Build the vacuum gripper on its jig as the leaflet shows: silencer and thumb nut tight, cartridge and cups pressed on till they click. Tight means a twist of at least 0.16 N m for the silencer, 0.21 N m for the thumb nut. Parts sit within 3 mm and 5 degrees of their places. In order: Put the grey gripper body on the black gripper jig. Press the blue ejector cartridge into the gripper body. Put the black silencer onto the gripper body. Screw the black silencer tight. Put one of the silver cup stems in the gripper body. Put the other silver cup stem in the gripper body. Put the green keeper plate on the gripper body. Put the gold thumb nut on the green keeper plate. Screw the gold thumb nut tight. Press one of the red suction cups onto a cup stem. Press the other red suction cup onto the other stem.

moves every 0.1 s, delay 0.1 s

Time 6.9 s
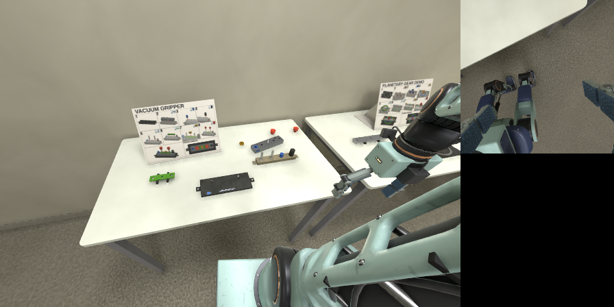C546 R595605308500600500600500502138e537502251

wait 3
Re497500503
hold
R498500501500498500500
R496500502500496500496
R496500501500497500500
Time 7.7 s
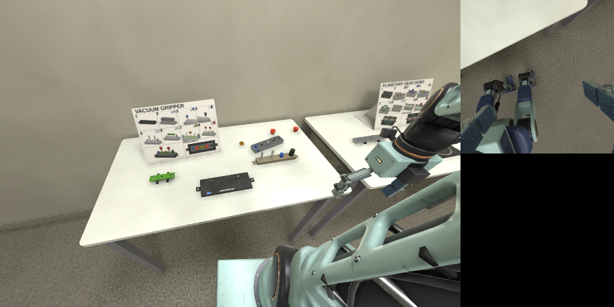C546 R595605308500600500600500502138e536502252

hold
R500500500
hold
hold
R499500503500497500500
R498501507500495500496
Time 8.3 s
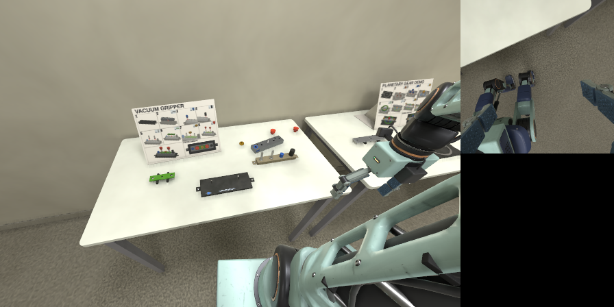C546 R594605309500600500600500506134e536502252

R496502512500492500500
R495502515500489500492
R494501519500487500500
R494501522500485500496
R493502523500483500500
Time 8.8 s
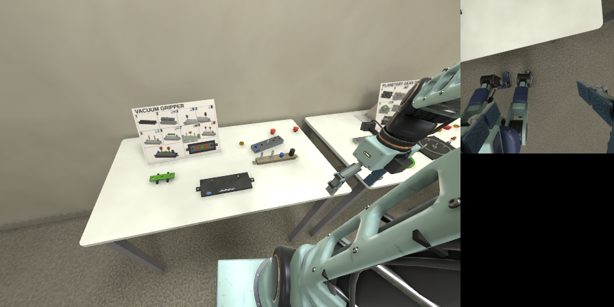C546 R591606317500600500597500526124e537502256

R492502523501483500496
R491501521501484500500
R491500520500484500497
R489501518500483500500
R488501517501483500496
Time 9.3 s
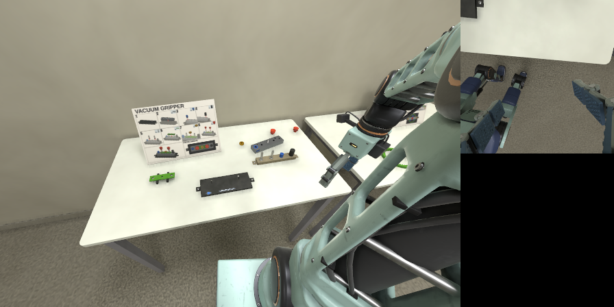C546 R587606327500600500585500552114e538502264

R486501514501484500500
R485501512500484500497
R483501510500484500500
R482501510500483500497
R480501508500483500500
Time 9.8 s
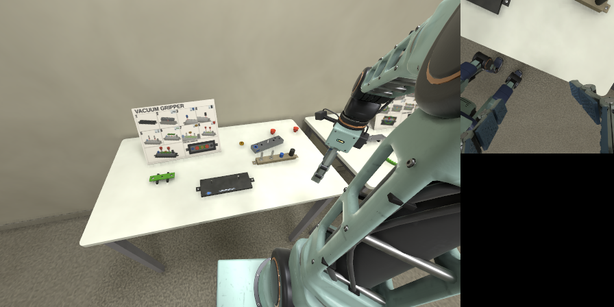C546 R579607335500600500565500576107e537502266

R479502507500483501497
R477502505500483501500
R476501503500484500497
R475501502500484500500
R473501502500483500497
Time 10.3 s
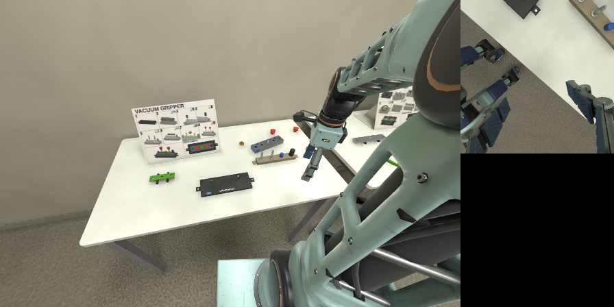C546 R568608339500600500537500593097e536502265

R473502502500483501500
R473502501500484501497
R474502501500484500500
R474502501501484500497
R473501501500483501500
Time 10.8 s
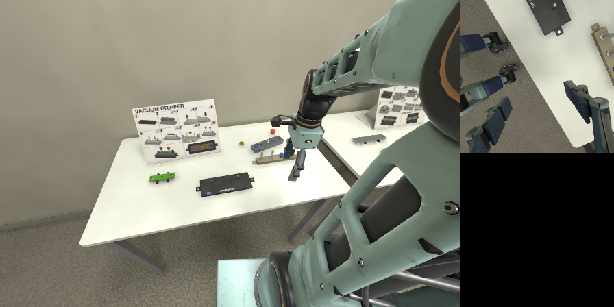C546 R552609340501600500503500600089e535502262

R474500501500483501500
R478501501500486500500
R482501500500489500497
R486501501500491501500
R490501501500494501500
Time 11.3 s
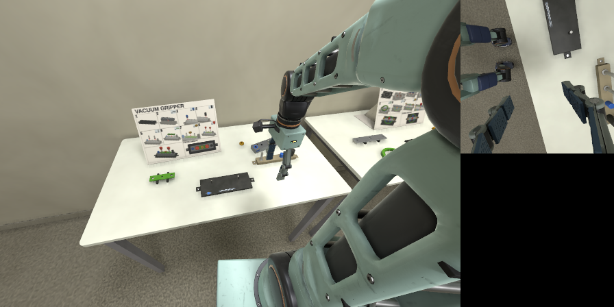C546 R539609340500600500476500597085e534502261

R495500501500497500500
hold
R500500500
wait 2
B504497502
B511491507
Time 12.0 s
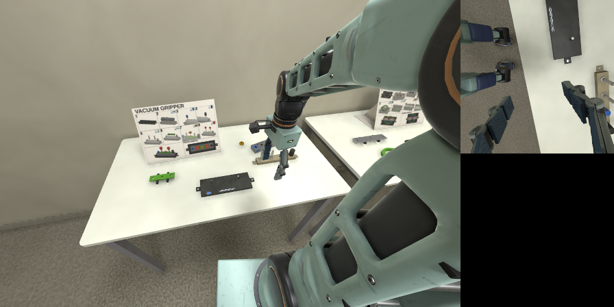C546 R537609341500600500472500596085e533502261

B519484512
B526478515
B532473519
B536470521
B539467523
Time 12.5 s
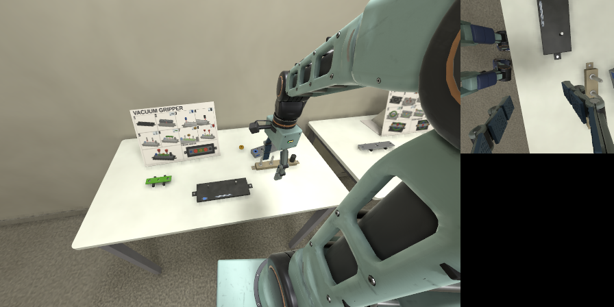C546 R538609341500600500472500596085e534502261

B540467524
B540468524
B537470522
B532473519
B528476517
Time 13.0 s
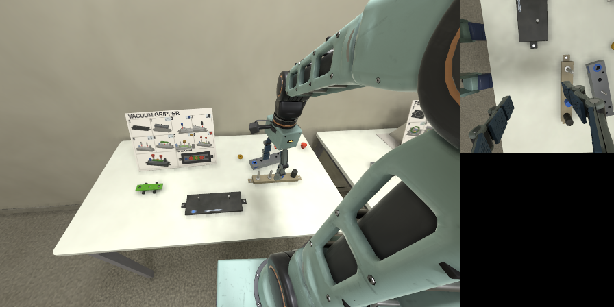C546 R537609341500600500472500596085e533502261

B521482513
B514489508
B506495503
hold
hold
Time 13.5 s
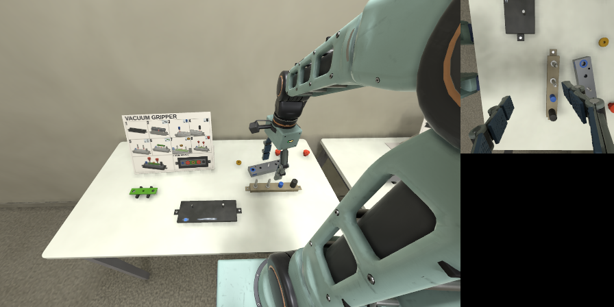C546 R537609341500600500472500596085e533502261

hold
hold
R502503505
R503506510
R505509516
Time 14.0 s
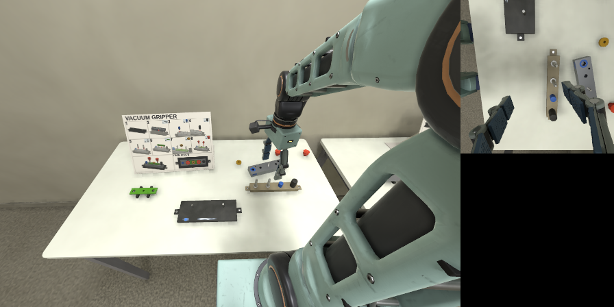C546 R538610342500600500472500596085e533502263

R507512520500500500497
R508515526
R509519530500500500496
R510520532
R510521533501500500500
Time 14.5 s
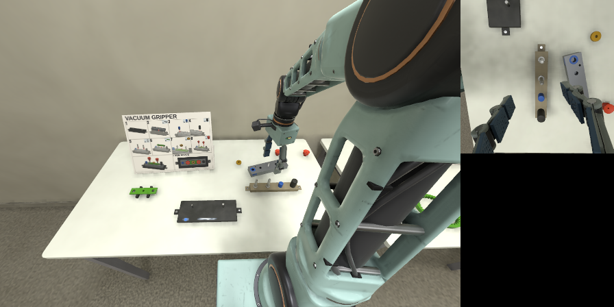C546 R542617353500600499472501596081e532504278

R510520533
R510521534
R509521533501500500497
R509521532501500500496
R508523529
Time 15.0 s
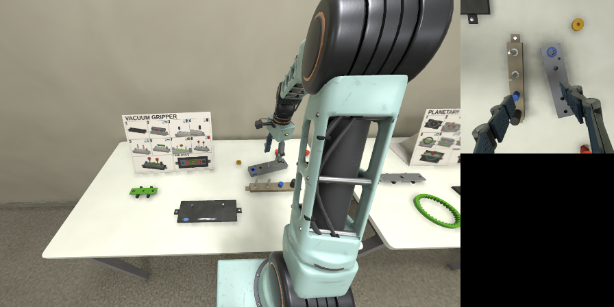C546 R547629372500600499472501596078e533512299

R507527526
R505527519
R503524511
R502517506501500500497
R502513505
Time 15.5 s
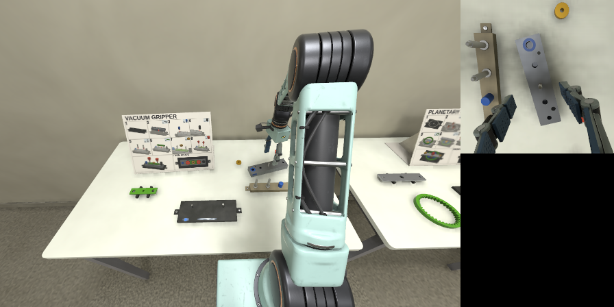C546 R551641383500600499472501596077e535522314

R501506503
hold
hold
R500500500
hold
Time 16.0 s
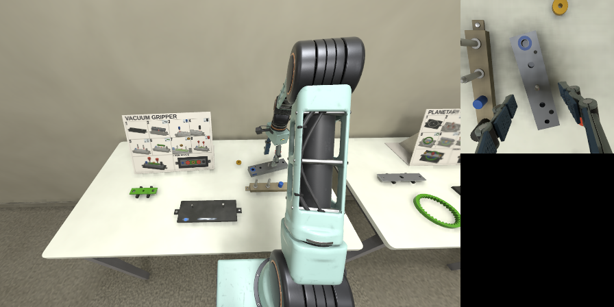C546 R551646385500600500472500596074e535524316

R500503500
R500506499
R500509499
R500511500500500500497
R500515500
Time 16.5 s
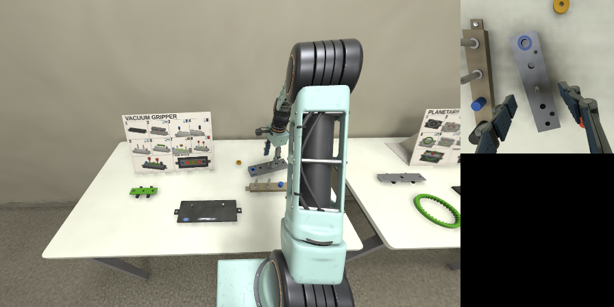C546 R551648385500600500472500596074e535525317

R500519500500500500497e498508508
R500520500e498508509
R500519499e499508508
R500516499
R500513499
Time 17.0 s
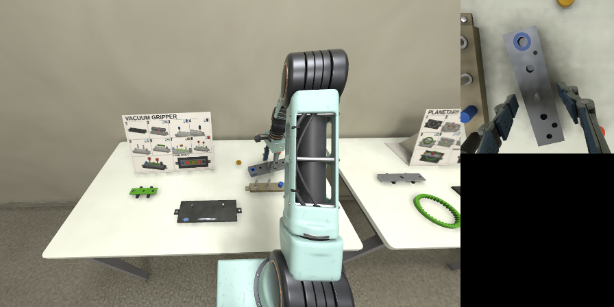C546 R551657385500600500472500596069e535529322

R500509500
R500507500
hold
hold
R500500500
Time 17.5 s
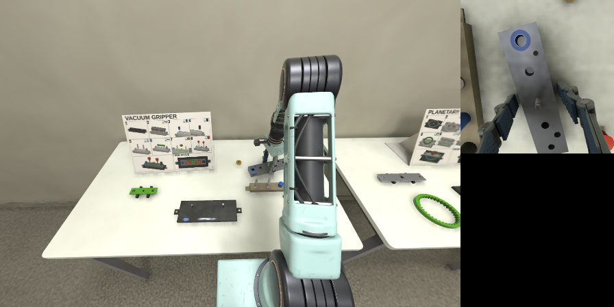C546 R551663385500600500472500596069e536531324

hold
R500500500500500500469
hold
hold
hold
hold
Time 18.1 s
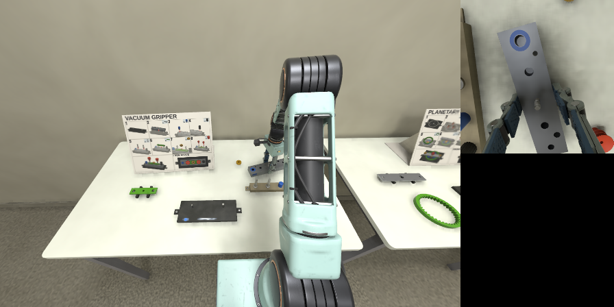C546 R551663385500600500472500596051e536531324

hold
hold
hold
R500494500
R500487500
R500477501501500500500
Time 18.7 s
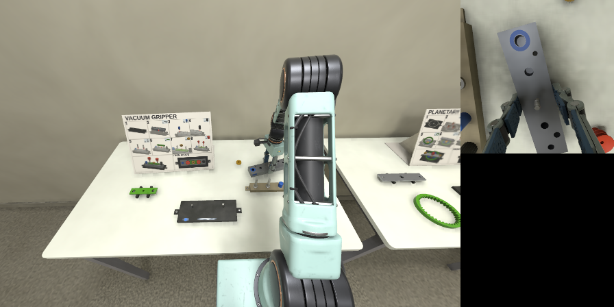C546 R551662384500600499472501596051e536531323

R501470501
R501460501
R499454501
R496454497
R491460492500501500500
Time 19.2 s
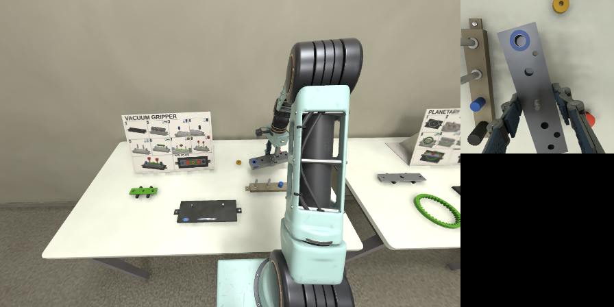C546 R551645385500600500472500596051e535523315

R481472485500502500500
R472485477500503500500
R466494473500503500500
R464496473500503500500
R464497472499503500500e485489480
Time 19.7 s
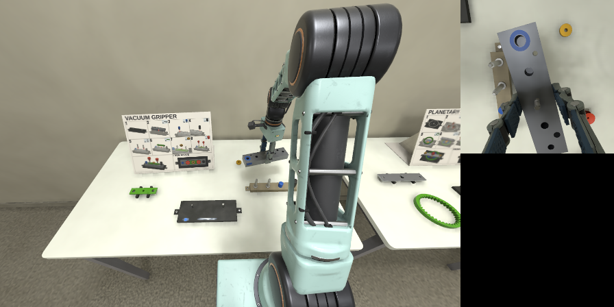C546 R540634376500600501476499597051e530514303

R465497472499503500500
R465497472500504501500
R467497473500504501500
R468498473499503500500
R467499473499503500500
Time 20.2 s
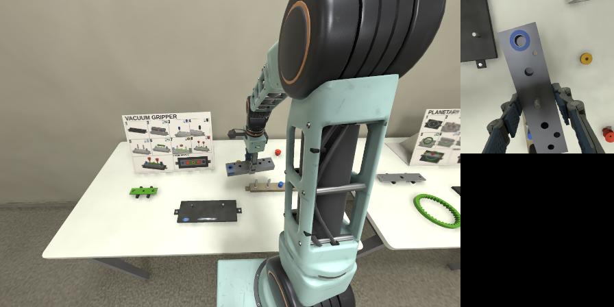C546 R522634362500600501483499598051e524509291

R467498473499503501500
R467497472500503501500
R467497472500503500500
R467497473500503500500
R467497473499504501500
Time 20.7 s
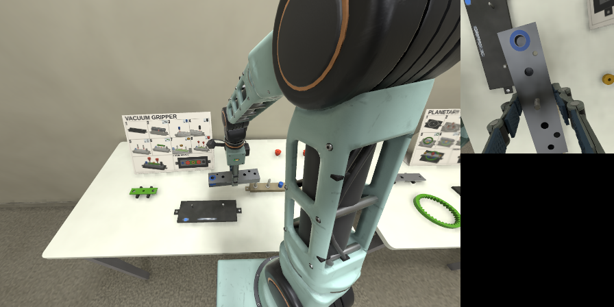C546 R502634346500600501489499599051e521506282

R467498473499504501500
R467501474500503500500
R467505475500502500500
R471515478499502501500
R478524482499502501500
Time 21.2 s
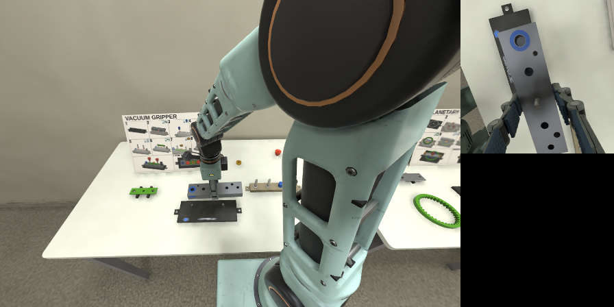C546 R484635332500600501496499600051e518505277

R486528488
R493525494500500500500
R497519497
R498513497
R499506498
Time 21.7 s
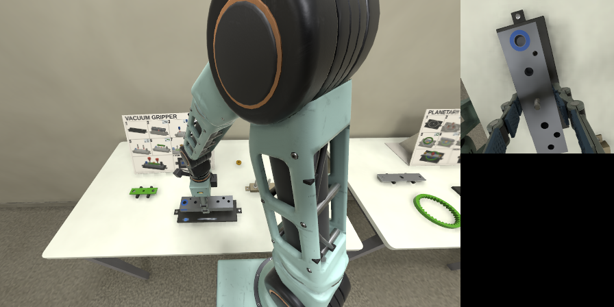C546 R477648326500600500498500600051e509509284

hold
hold
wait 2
R500499500
R500500501
R500501501
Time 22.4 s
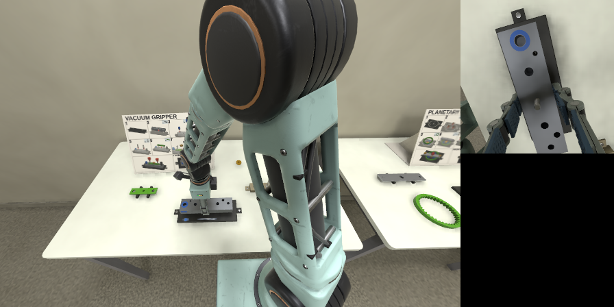C546 R476652326500600500498500600051e508510286

R500501501
R500501500
R500500500
R500499500500501500500
hold
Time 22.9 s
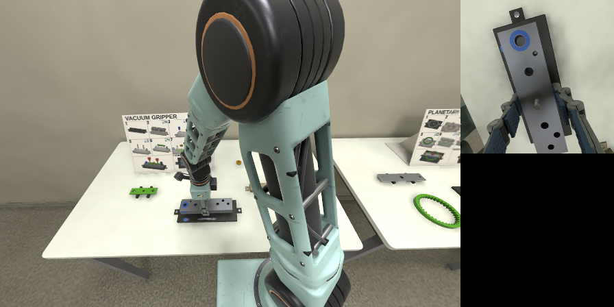C546 R476653326500600500498500600051e507511287

hold
hold
R500499499
hold
R500500500
hold
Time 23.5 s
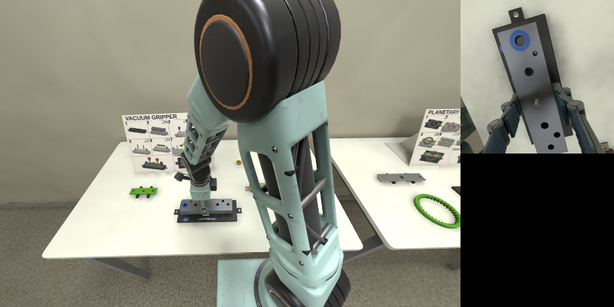C546 R476654326500600500499500600051e507511287

R500500500
R500500500
R501500500e496502499
R500500500e496502498
R500500500
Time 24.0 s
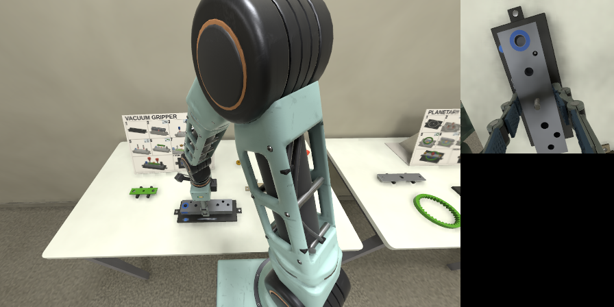C546 R476655326500600500499500600051e505512288

R500501500
R500501500
R500502500
R500502500
R500502500
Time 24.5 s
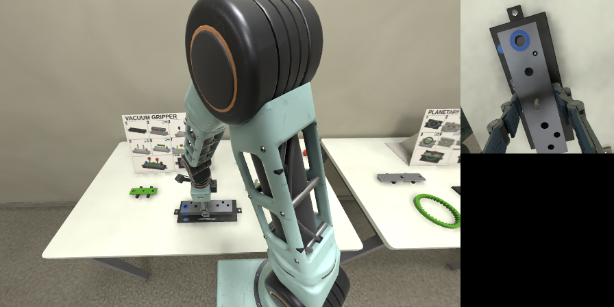C546 R476657326500600500498500600051e504513289

R500501500
R500501500
R501501500
R501501500
R501500500
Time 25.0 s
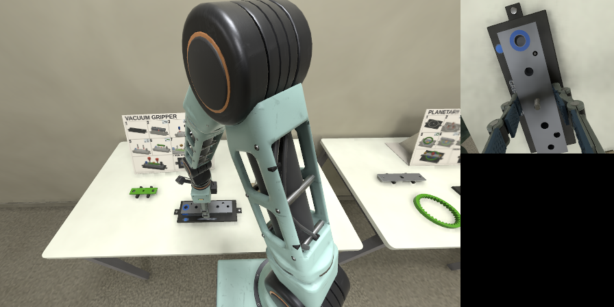C546 R476659326500600500498500600051e503514290

R500500500
R500500500
R500501500
hold
R500498500
hold
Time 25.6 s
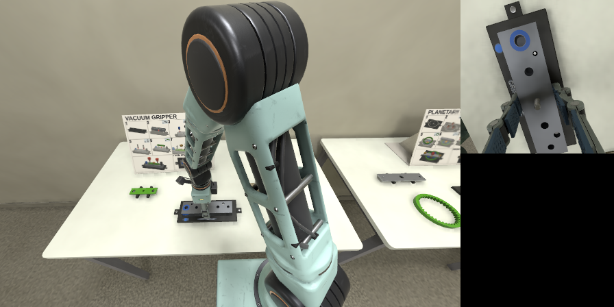C546 R476660326500600500499500600051e503514291

hold
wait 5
R500501500500499500514
R500502500
hold
hold
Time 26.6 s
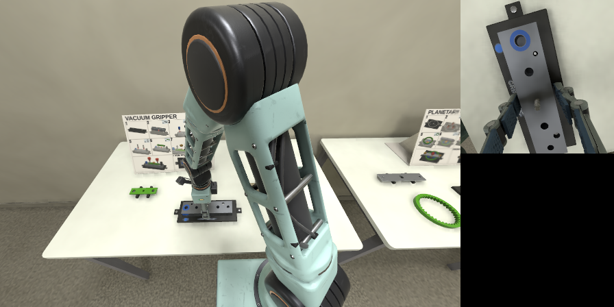C546 R476660326500600500498500600058e503514291

hold
hold
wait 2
R500494500
R500487500
R500481499
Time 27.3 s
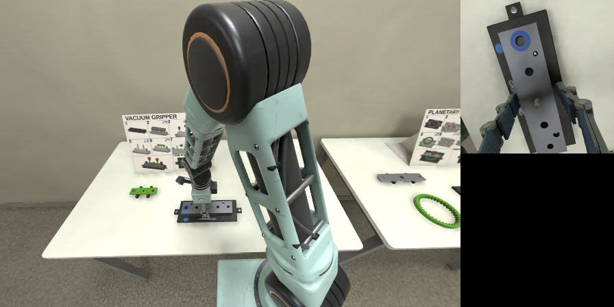C546 R476658326500600500498500600066e503514291

R500476500
R502469500500501500500
R506465502
R516468505
R527476509500500500497
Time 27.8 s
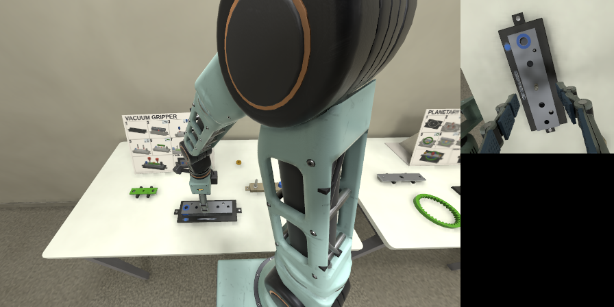C546 R478642327499600501499499600066e512507281

R535486512
R538494513499500499497
R538499513
R538500514
R540500514
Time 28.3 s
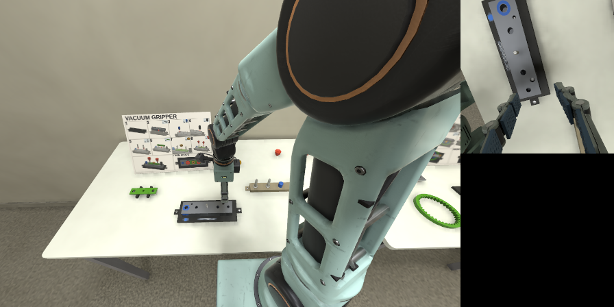C546 R497637333499600500499500600061e521505276

R540501514500500500496
R539501514
R539500514501500499500
R538499513
R539500513500500499496
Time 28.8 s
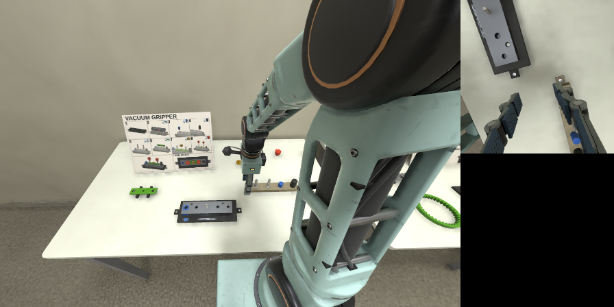C546 R519637341499600500498500600057e526505279

R539501513
R540501513
R540500512
R540500513501500499497
R539500514e505505514
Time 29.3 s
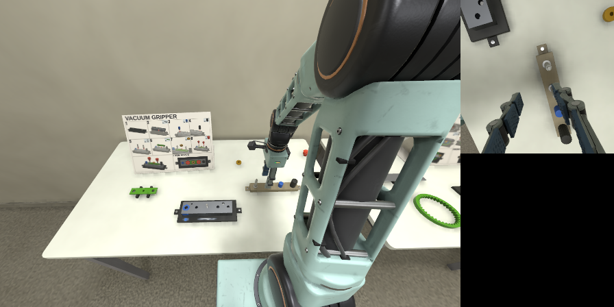C546 R541637347499600500498500600051e530506285

R539501514
R536506513
R532513511
R520520508
R506523503500500500497
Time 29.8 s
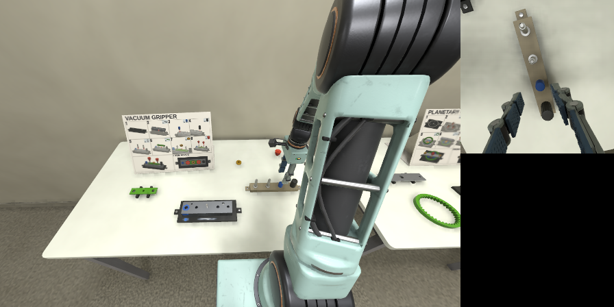C546 R560641354499600500498500600050e535510294

R500520501
R499515500
R500508500
hold
R500500500
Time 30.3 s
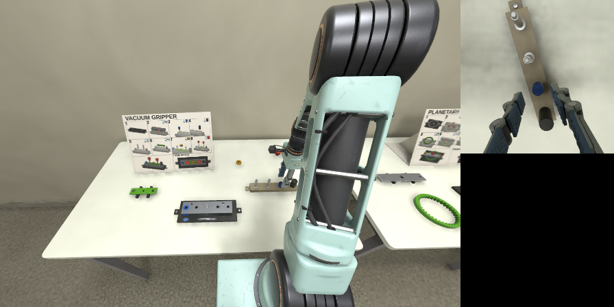C546 R561650355499600500498500600047e537514302

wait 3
R500502500
R500504500500500500497
R500507500
R500508500500500500497
R499510501
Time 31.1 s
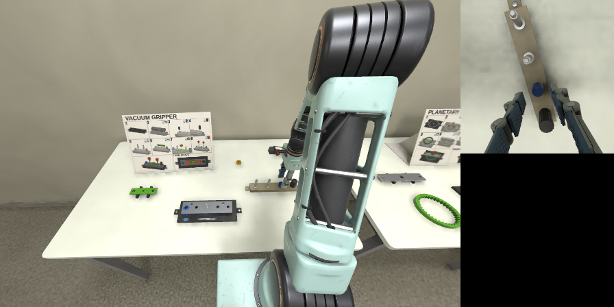C546 R561651355499600500498500600044e537514303

R499512501500500500497
R500511500
R500509500
R500507500
R500505500
